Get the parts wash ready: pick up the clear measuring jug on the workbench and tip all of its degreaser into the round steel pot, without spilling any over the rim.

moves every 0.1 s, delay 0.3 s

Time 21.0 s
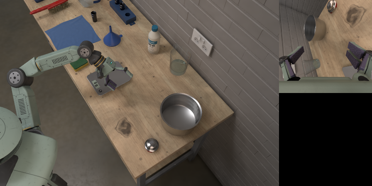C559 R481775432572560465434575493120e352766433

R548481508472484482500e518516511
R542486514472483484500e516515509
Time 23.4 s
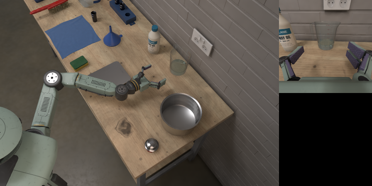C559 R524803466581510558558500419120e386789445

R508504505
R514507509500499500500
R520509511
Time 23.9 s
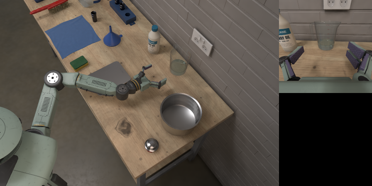C559 R526803467581510558558500419120e387789444

R526509517501498499500
R526508516
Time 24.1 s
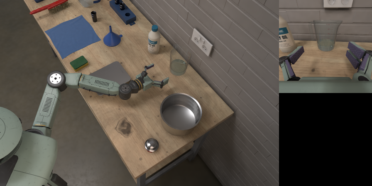C559 R530805469580510559559500419120e391791444

R523507515500499500500
R520505514500499500500
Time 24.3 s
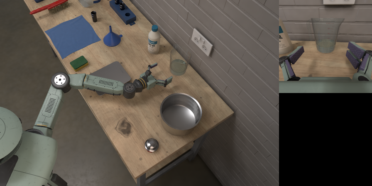C559 R535807473580510559560500420120e396793444

R517503513
R514502510501499499500
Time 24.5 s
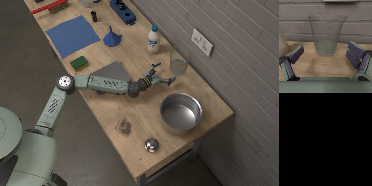C559 R541809476579509560561500421120e402796442

R509501507
R506501504500499500500
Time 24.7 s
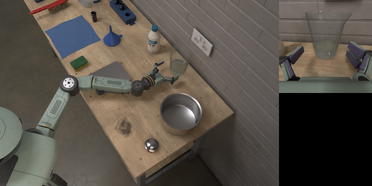C559 R545810479579509561561500421120e406797441

hold
hold
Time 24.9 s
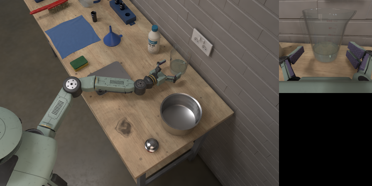C559 R548810481578509562562500421120e409799440

hold
hold
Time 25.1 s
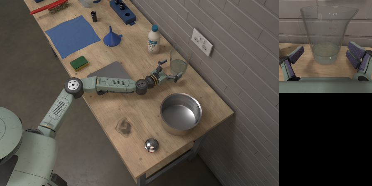C559 R549811482578509562562500422120e411799439

R503500502
R507500505
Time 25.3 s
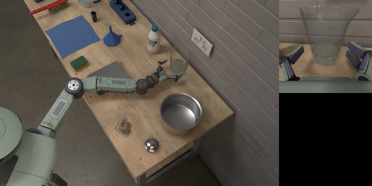C559 R549811482578509562562500422120e411799439

R512501509
R515501511
R517501512
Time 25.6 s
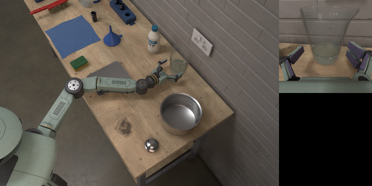C559 R550810483578509562562500422120e412799439

R517500513
R514500511
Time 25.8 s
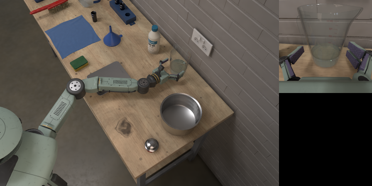C559 R552811485578509562562500422120e414800438

R510500507
R505500504
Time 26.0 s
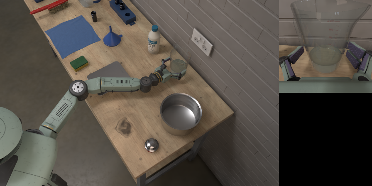C559 R555811487578509562562501422120e418800436

hold
hold
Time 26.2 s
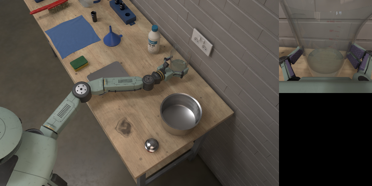C559 R559811490578509562562501422120e422801433

R500500500500500499478
hold
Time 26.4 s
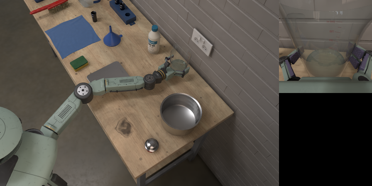C559 R560811490578509562562501422120e424801432

R500500500500500500500
hold
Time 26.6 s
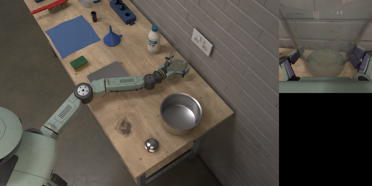C559 R560811491578509562562501422120e424801432

hold
hold
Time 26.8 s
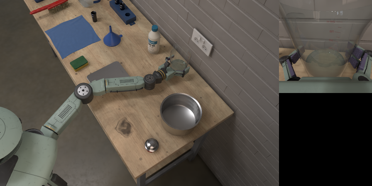C559 R560811491578508562562500422114e424802432

hold
hold
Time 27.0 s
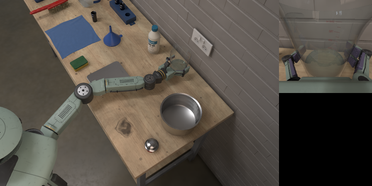C559 R560811490578509562562500422112e424802432

hold
hold
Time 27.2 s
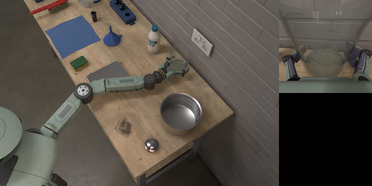C559 R560811490578509562562500422111e424802432

hold
hold
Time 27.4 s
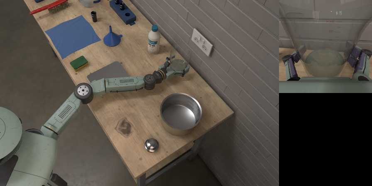C559 R560811491578509562562500422111e424802432

R499498500
R499496499
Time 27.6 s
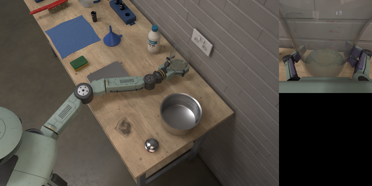C559 R560811491578509562562500422111e424802432

R499493499
R499489498
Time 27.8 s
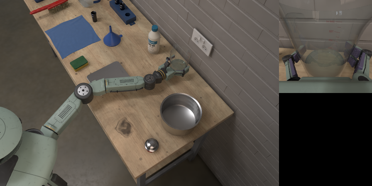C559 R560811491578509562562500422111e424802432

R498486498
R497484497
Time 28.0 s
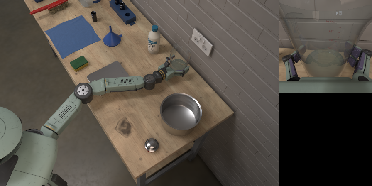C559 R560811491578509562562500422111e424802433

R496482497
R496481496
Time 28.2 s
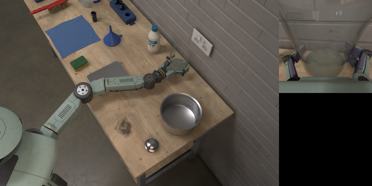C559 R560809490578509562562500422111e423800432

R496480495
R496479494500501500500
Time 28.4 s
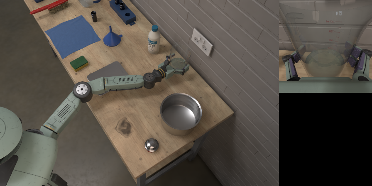C559 R559806490578509562562500422111e423798433

R495478494
R494477493500501500500
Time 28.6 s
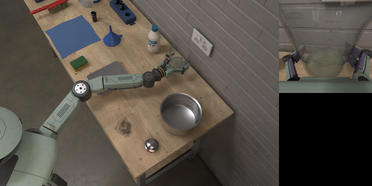C559 R558802489578509562562500422111e422796433

R494478491501502500500
R493479490501502500500
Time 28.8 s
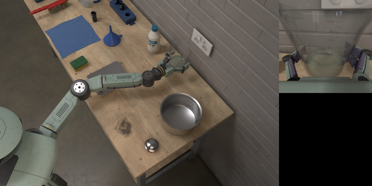C559 R558798488578509562562500422111e421793433

R493480487502503501500
R494480484504503502500
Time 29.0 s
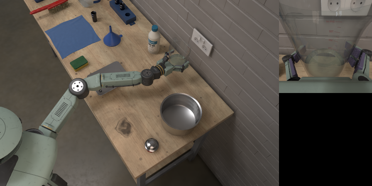C559 R556794486579509561561500421111e419791433

R494481483506503502500
R494483481507503502500
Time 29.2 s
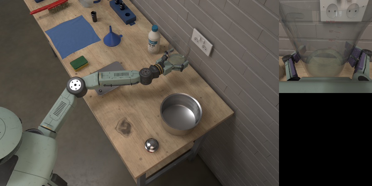C559 R555790485579508560560501420111e417788434

R494485482508503502500
R495485481509504502500
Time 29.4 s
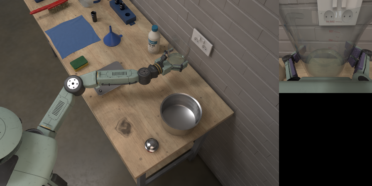C559 R554786481581508559559503419111e414785434

R495486479510504502500e490498504
R495488478511504502500e491499504
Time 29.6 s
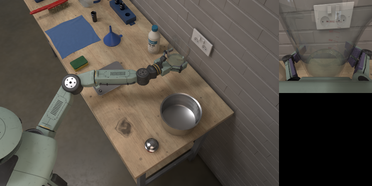C559 R552782478582506557557508418111e412782434

R495490477512504502500e491500504
R496491477512503502500e493500503
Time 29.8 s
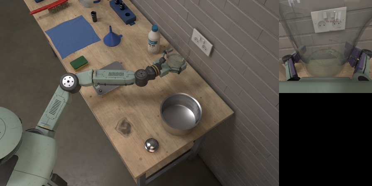C559 R551779474583504555554514417111e410780435

R497493477512503502500e495505504
R498494477512503502500e496504503
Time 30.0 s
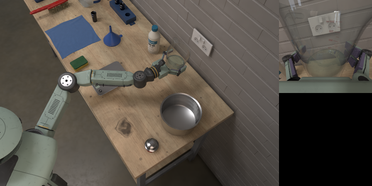C559 R550777469585501553552521417111e408780436

R497495478512503502500
R498495478511504501500
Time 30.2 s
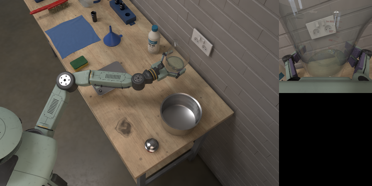C559 R549775464586498551550530418111e406780436

R499497478511503501500
R499499480510503501500
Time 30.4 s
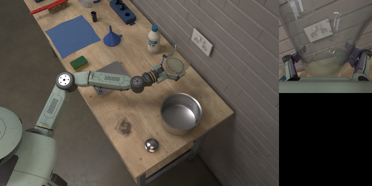C559 R549774460587495549547537420111e405781437

R499499481510503501500
R499499484509502501500
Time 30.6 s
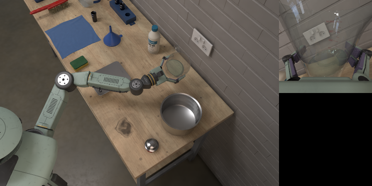C559 R548773455588492546545544423111e404780437

R500499486507502501500
R501500488506501501500
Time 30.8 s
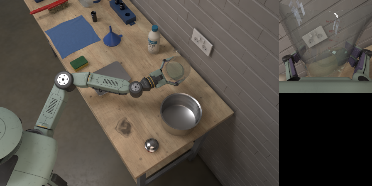C559 R548773451589489544543550425111e404780437

R500500492504501501500
R500499495503501500500
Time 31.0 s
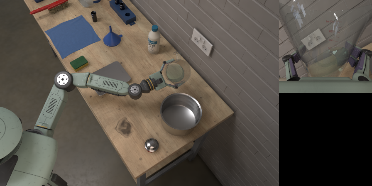C559 R548773447590487542542555428111e404780437

hold
R500499499
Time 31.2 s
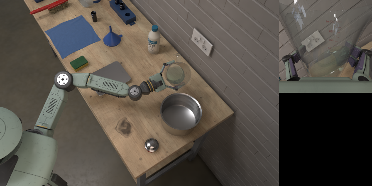C559 R548773445590486540540559430111e404780437

hold
hold
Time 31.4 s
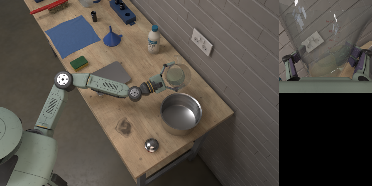C559 R548774444591485539540561431111e404780437

R500499500502500500500
R500499500504500501500
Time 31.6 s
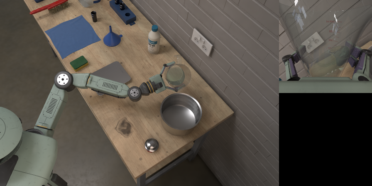C559 R548774444591485539540561431111e404780437

R499499500506500501500
R499499499508500501500
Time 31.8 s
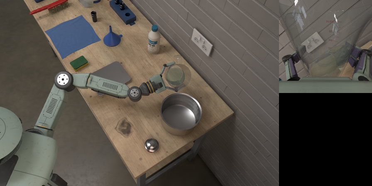C559 R548774443591485539540561431111e404780437

R500499499509500501500
R500498499511500501500e500507503
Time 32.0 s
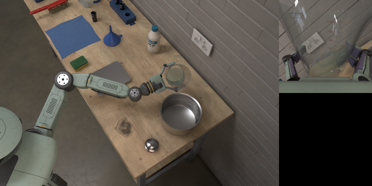C559 R548774443591484539540563433111e404780437

R500497499511500500500e500513505
R500498499511500500500
